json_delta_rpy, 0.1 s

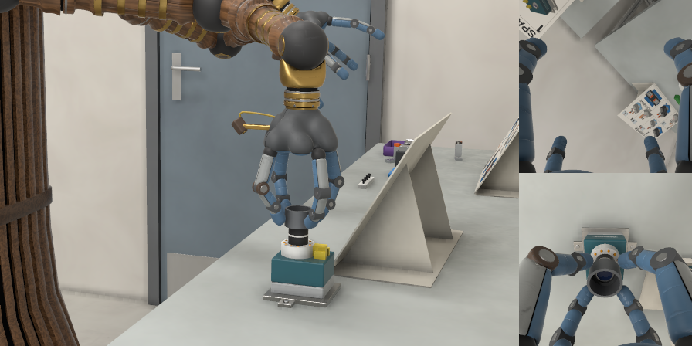R 756 -390 993, 0 0 -100, 72 69 0, 55, tips 0 -37 179, 37 0 179, 0 38 179, -37 0 179. L 707 302 1188, 77 7 -64, -64 -3 -77, 195, tips 0 110 179, 110 0 179, 0 -110 179, -110 0 179. Camera 1080 -1786 1341, -27 94 -19, 96 28 2

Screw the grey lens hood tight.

{"right": {"position": {"x": -0.8, "y": -0.1, "z": -0.3}, "rotation": {"roll": 0.0, "pitch": 0.0, "yaw": 8.3}, "grip": 0.26, "thumb": {"thumb_x": 0.0, "thumb_y": 4.1, "thumb_z": 0.0}, "index": {"index_x": -3.7, "index_y": 0.0, "index_z": 0.1}, "middle": {"middle_x": 0.7, "middle_y": -4.1, "middle_z": 0.8}, "ring": {"ring_x": 4.1, "ring_y": 0.0, "ring_z": 0.7}}}
